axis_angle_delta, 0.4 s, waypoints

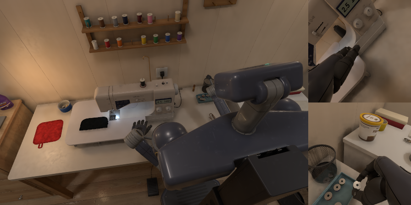R 542 -266 820, 42 6 -91, 9 -100 -2, 7, tips 15 31 124, 15 62 125, 6 44 68, -10 41 60, -22 40 55. L 302 298 865, 2 5 -100, -95 32 0, 29, tips 56 -104 74, 27 -143 96, 4 -153 102, -18 -145 98, -40 -123 85. Base. Camera -180 307 1749, 63 -12 -77, -22 -97 -4

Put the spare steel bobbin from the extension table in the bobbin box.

right position: 2.0 0.4 -2.8; rotation: -0.04 -0.07 -1.00 1.8; gripper: 0.0; thumb: 0.0 0.5 -0.1; index: 0.0 -0.4 -0.1; middle: 0.0 0.0 0.0; ring: 0.0 0.0 0.0; little: 0.0 0.0 0.0
left position: 0.0 0.0 0.0; rotation: 0.46 -0.60 -0.66 0.2; gripper: 2.9; thumb: -0.1 0.0 0.0; index: 0.0 0.0 0.0; middle: 0.0 0.0 0.0; ring: 0.0 0.0 0.0; little: 0.0 0.0 0.0
